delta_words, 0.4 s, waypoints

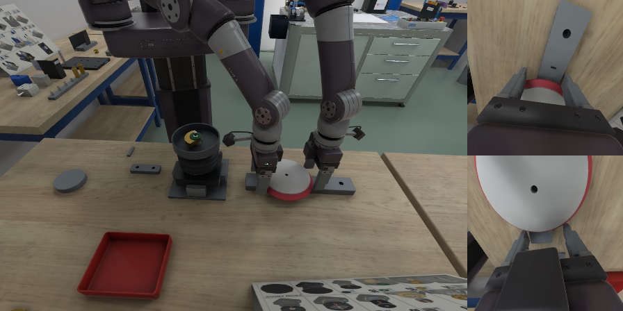R 79 459 401, -2 100 1, 10 1 -99, 71. L 238 458 414, 1 100 -1, 7 -1 -100, 71. Base. Camera 499, 1 68 73, 100 -2 0

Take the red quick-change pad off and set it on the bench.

R right 8 up 3 away 14 tipright 1 close 1 L left 2 away 15 tipleft 1 close 1 B500500500
